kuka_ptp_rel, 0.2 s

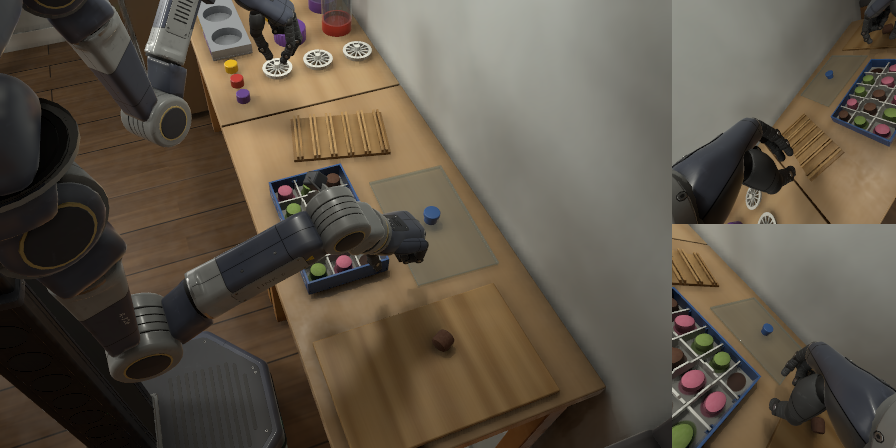R joints -31 8 23 100 5 -70 -11, 484 -105 93, 2 3 -100, 95 30 3, 23, tips 15 21 124, 15 73 125, 6 43 74, -10 40 66, -21 39 59. L joints 19 19 22 117 27 -112 -45, 399 325 211, 0 0 -100, -94 33 0, 13, tips 15 -33 124, 24 -61 126, 6 -61 126, -10 -40 66, -22 -39 59. Torso joints 726. Base. Camera 249 -578 852, 18 59 -79, 96 -29 0

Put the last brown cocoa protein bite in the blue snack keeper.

R: PTP_REL {A1 2.18, A2 -0.52, A3 2.92, A4 -0.15, A5 1.64, A6 1.06, A7 8.80}
R: GRIP(23.1)
L: GRIP(13.2)
